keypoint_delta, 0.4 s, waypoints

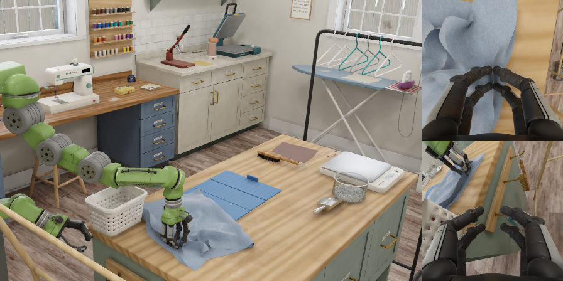R -403 988 1491, 85 53 -1, -31 48 -82, 28, tips 19 -22 146, 18 22 147, -18 22 147, -18 -22 147. L -83 997 1524, 7 99 -8, -71 0 -70, 0, tips 18 7 146, 18 -8 145, -18 -6 148, -18 8 147. Camera 1924, 2 36 93, 100 -5 0

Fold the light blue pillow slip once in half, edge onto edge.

R499500500502496503500500495t500500500i500500500m500500500r500500500 L489497511t500468478i500542468m500548459r500452460
